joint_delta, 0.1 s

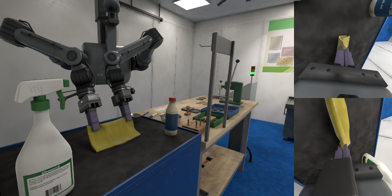R joints 113 41 -123 109 -50 -8 48, 562 -190 1029, 41 13 -90, 86 27 43, 6. L joints 113 -8 -119 92 -69 0 115, 512 -38 1030, 41 13 -90, 86 27 43, 5. Torso joints 459. Base. Camera 1165 -278 1254, -87 45 -18, 46 89 2

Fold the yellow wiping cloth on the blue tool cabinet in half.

R493527483539531453496499 L489476494518491467541499 T504 B500500500
